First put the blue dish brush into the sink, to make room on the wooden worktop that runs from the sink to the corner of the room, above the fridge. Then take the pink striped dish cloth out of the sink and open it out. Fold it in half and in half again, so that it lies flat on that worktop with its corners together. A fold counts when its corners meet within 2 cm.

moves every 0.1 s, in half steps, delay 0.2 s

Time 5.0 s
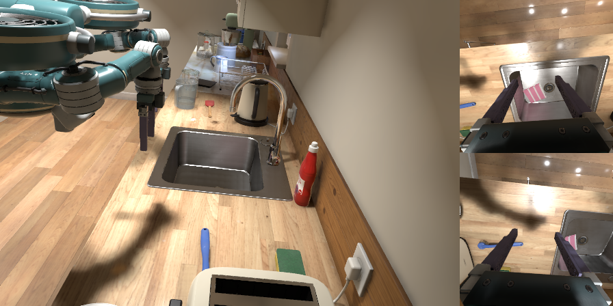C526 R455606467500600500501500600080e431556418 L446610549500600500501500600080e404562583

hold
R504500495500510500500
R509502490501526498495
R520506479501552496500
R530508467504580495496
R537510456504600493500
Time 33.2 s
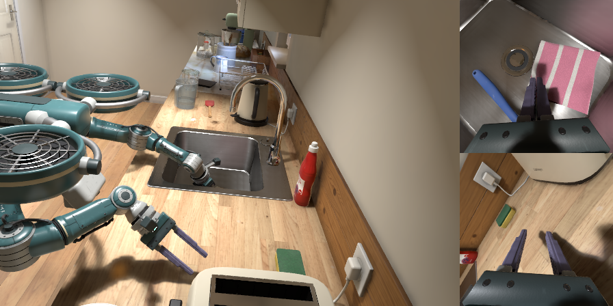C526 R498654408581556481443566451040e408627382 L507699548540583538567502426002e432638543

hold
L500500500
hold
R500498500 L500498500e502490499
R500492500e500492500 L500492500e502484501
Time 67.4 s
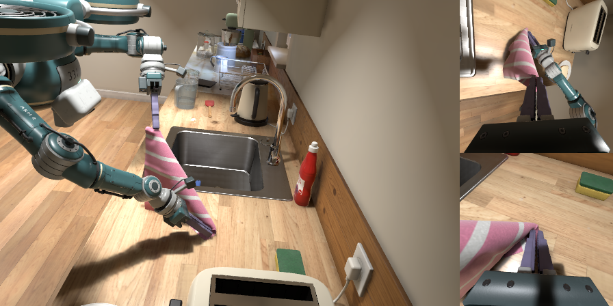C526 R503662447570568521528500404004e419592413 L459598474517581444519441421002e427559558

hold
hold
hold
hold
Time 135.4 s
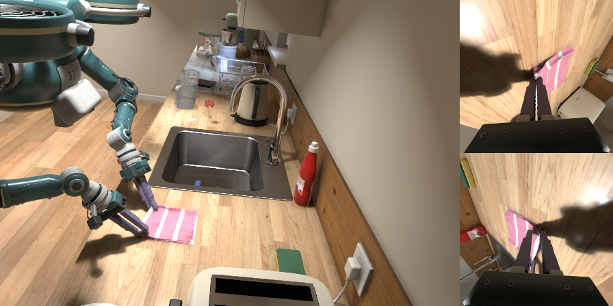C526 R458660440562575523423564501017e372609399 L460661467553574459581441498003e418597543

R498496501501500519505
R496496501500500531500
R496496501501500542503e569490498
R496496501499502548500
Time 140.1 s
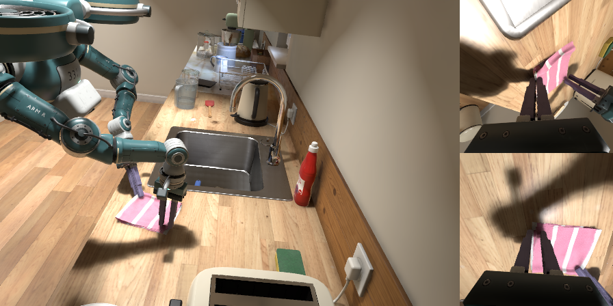C526 R472661449493600502403493524017e424589431 L447661481540574446577441476003e414590562

R501494502499480496507
R502490507498464491500
R506486510499450489512
R505488512498442491500
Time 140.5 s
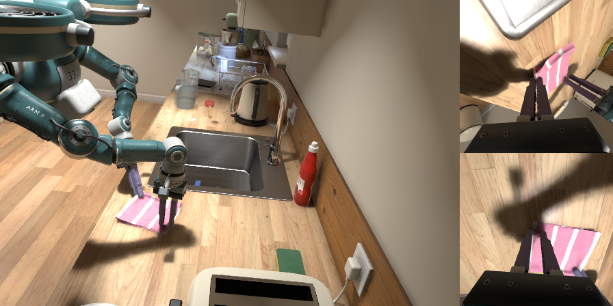C526 R472660449495600501401495516017e424590431 L447661481540574446577441476003e414590562

R505492512498438493511
R508496510497438495500
R508500510497438495505
R507500512497438497500
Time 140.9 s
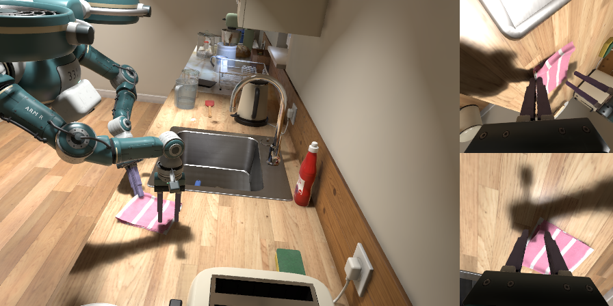C526 R473658451501600499403501477034e423591428 L447661481540574446577441476003e414590562

R507500512497438495505
R507502512497438497500
R508504510497438497500
R507506512497442497500
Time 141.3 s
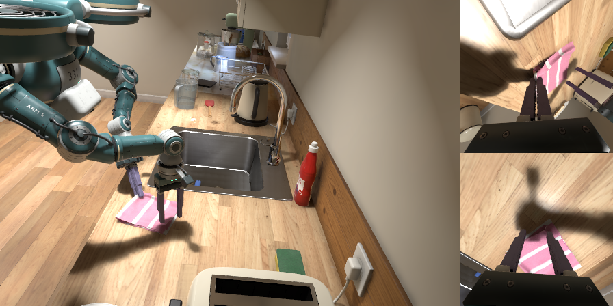C526 R475658454505600498421502439044e423590429 L447661481540574446577441476003e414590562

R506508510495446496500
R506512510493450496500
R506512510493454496500
R504510507494464498500
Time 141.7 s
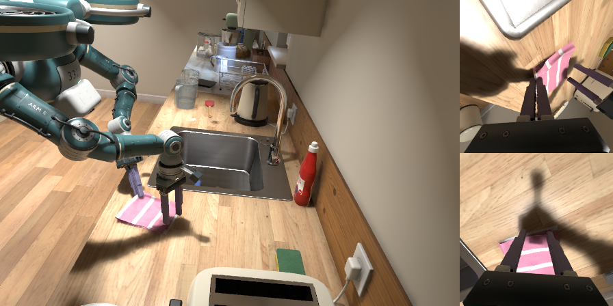C526 R476659456508600497450501413044e424590430 L447661481540574446577441476003e414590562

R501508504496476499500
hold
R499502502500496500500
hold
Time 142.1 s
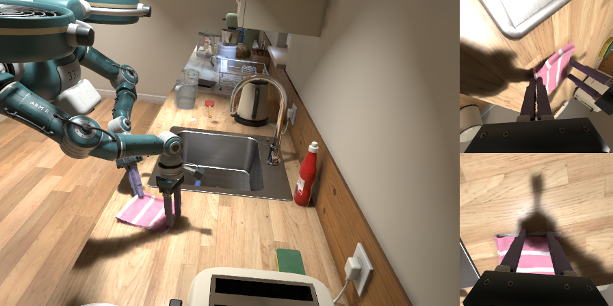C526 R477661457510599495470498405044e424589432 L447661481540574446577441476003e414590562

R500500500
hold
hold
R500502500
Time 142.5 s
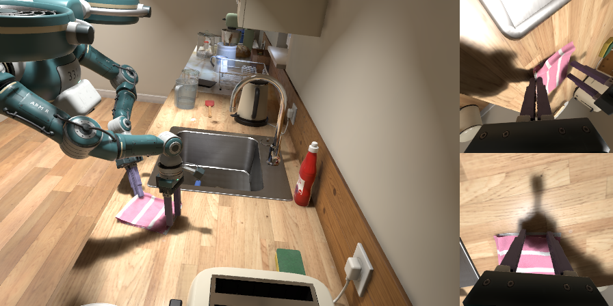C526 R477661457510599495471498404044e424589432 L447661481540574446577441476003e414590562

R500508500
R500510500
R500512500
R502512501
R500512500
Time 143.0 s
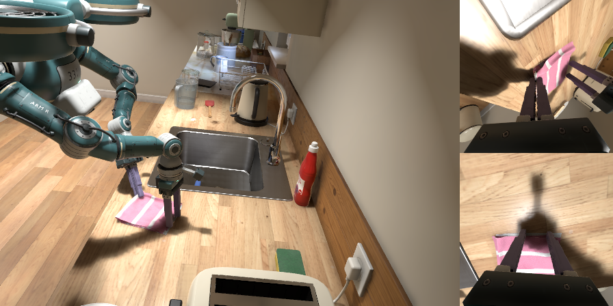C526 R476662457510599495471498404044e424589433 L447661481540574446577441476003e414590562

R500500500
hold
R498500499
hold
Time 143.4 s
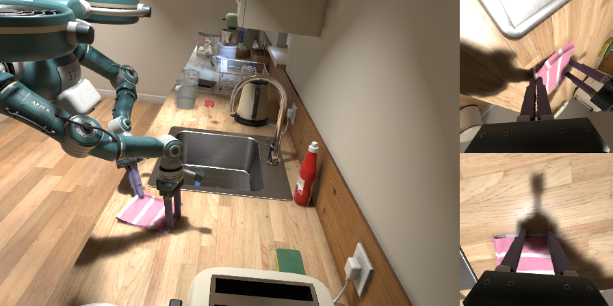C526 R477663457510599495471499404044e424589433 L447661481540574446577441476003e414590562

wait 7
R500502500
hold
hold
R500502500
hold
hold
hold
R499502498500500500505
R499502496500500500509
R497502495
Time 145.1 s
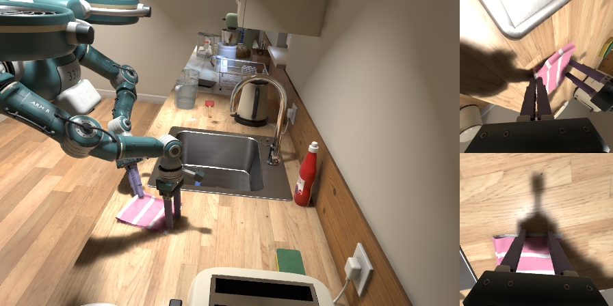C526 R477663457510599495471498404044e424589433 L447661481540574446577441476003e414590562

R497502495500500500513
R497502495
R497502495
hold
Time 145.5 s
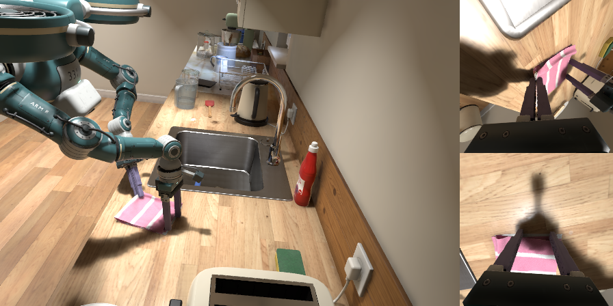C526 R476663456510599496471499404057e424590432 L447661481540574446577441476003e414590562

R499502498
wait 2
R499502496500500500506
hold
R499502496
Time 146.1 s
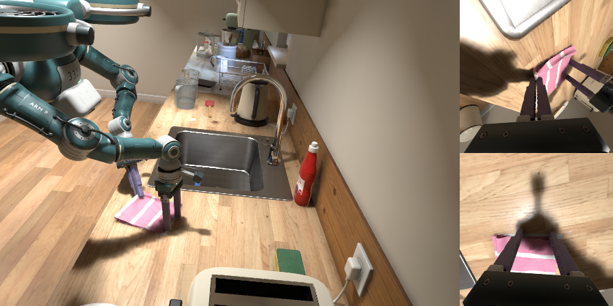C526 R476663456510599496471499404057e424590431 L447661481540574446577441476003e414590562

R499502498
hold
hold
R498498499
R498494499
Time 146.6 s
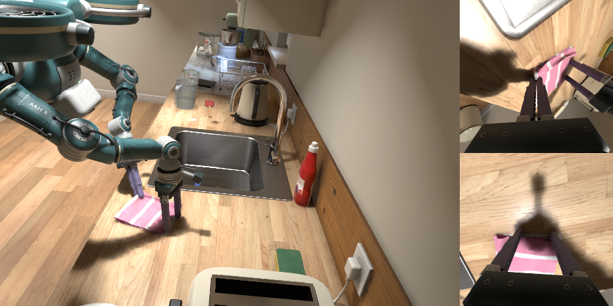C526 R476663455510599496471499404062e423590431 L447661481540574446577441476003e414590562

R498488499
R501480496
R500474484499500502500
R496470470501502504500
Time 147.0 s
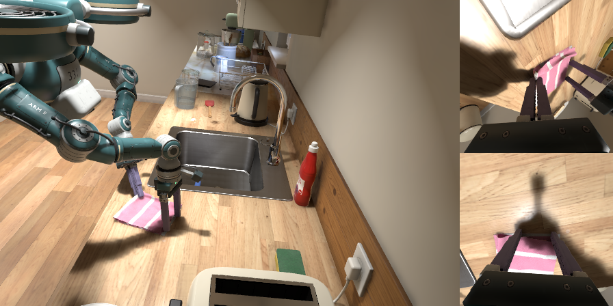C526 R476662455510599496471499404063e423590430 L447661481540574446577441476003e414590562

R494468463503502505500
R494468463
R496474470503500503500
R498482479
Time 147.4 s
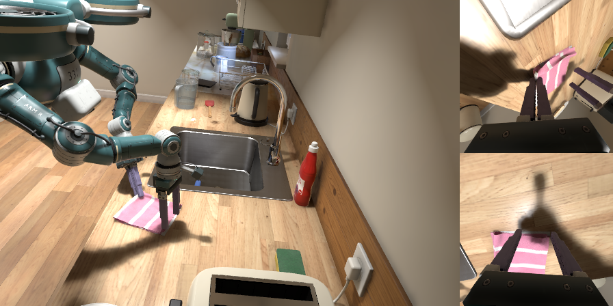C526 R475656449508600497470499405063e424589424 L447661481540574446577441476003e414590562

R499492489
hold
hold
R499500504502508501496 L500498500500500500513
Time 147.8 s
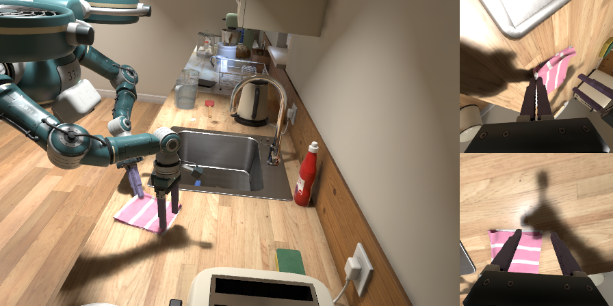C526 R475653446507600498470500405063e423588419 L447661481540574446577441476003e414590562

R499498512506520502488
R496498524512536501500 L500498500
R495498532516548502480
R496498538520558503500
R496498538520560501482
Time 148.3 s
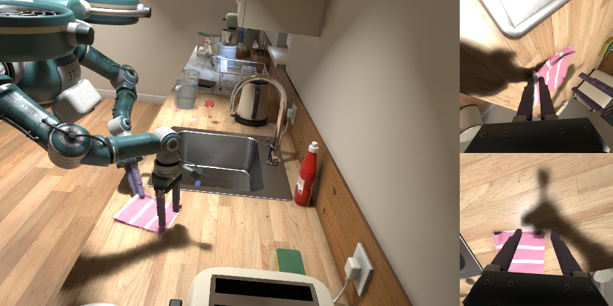C526 R474653448506600500459503409061e423589419 L447661481540574446577441476014e414590562

R496498538520560501500
R496498538520560501495 L500498500
R497498541519560505500 L498496501501500504500
R495500540519560507500 L493492502503500511500
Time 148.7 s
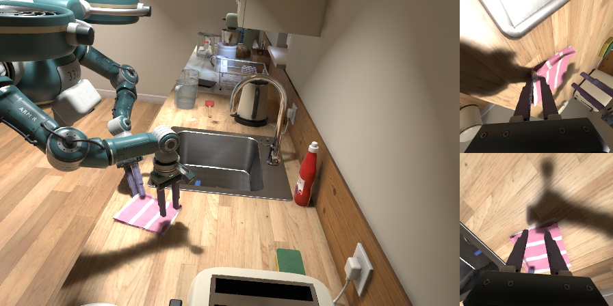C526 R473652455507599511427513433034e421592420 L447661481540574446577441476016e414590562

R497502541520560510500 L488482505507500521500
R495504540520560510496 L482474505509500529500
R497504541520560512500 L478470506511500536500
R497504543520558512500 L478470506511500536500
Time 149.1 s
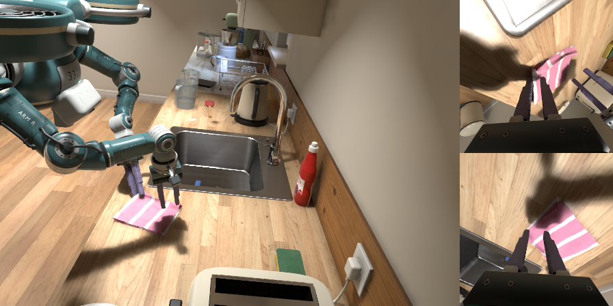C526 R473652463510597521406516469030e419595422 L445659481535578447581447475016e417587562

R497504541522558512500 L482474505509500529500
R496504536520556512500 L487484503505500518500
R496504528516546511500 L492492500504500509500
R501502521511532507500e487514517
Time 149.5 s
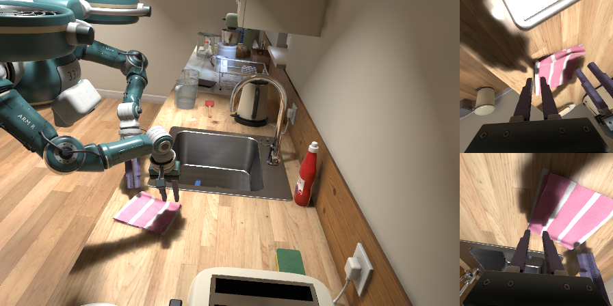C526 R472653471513595530401510510026e417598425 L442653482517587453591468473016e424575559

L500500500
R499502504
R500502500500500500500
L500500500
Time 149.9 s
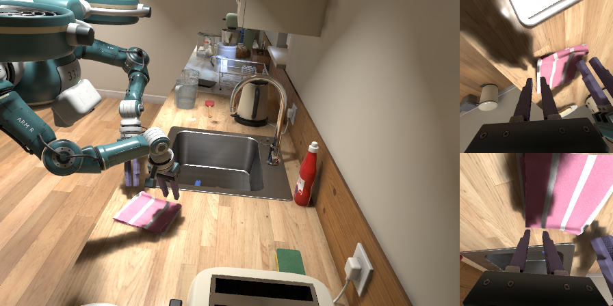C526 R472653475515593534406503533026e415601428 L441652482513588454592472472016e425574559

hold
L504500501499502502484
R500502500 L510504503501502502500
R500506500 L519508507503504505500
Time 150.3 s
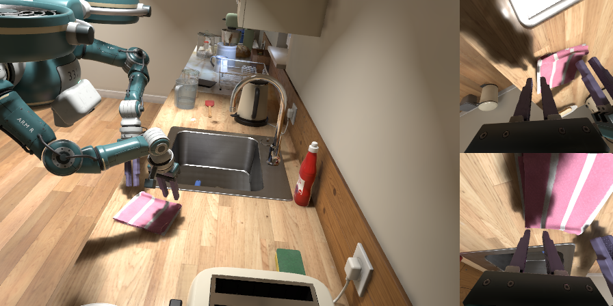C526 R472654475515593534406503534026e415601428 L441652482513588454592472472016e425574559

R500512500 L530512510506504508500
R499514502 L536516512506506508500
R499518502 L533520509505504505500
R499520502 L521526508503504503500
